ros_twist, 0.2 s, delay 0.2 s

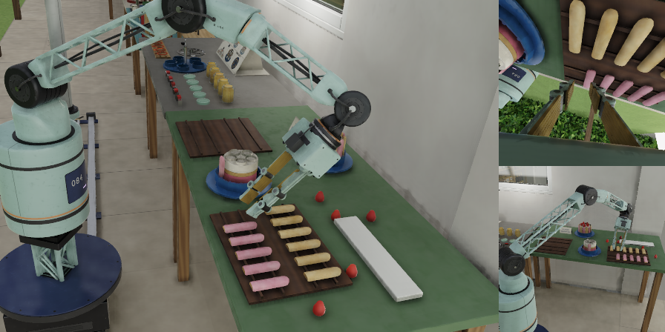R 817 -273 83, -60 -24 -76, 54 -82 -17, 42. Base. Camera 1003 -1291 743, -17 86 -47, 97 23 7

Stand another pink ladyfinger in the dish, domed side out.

twist: {linear: {x: 0.011, y: -0.013, z: -0.016}, angular: {x: -0.37, y: 0.13, z: -0.03}}
gripper: {position: 0.042}
cmd_vel: {linear: {x: 0.000, y: 0.000}, angular: {z: 0.00}}
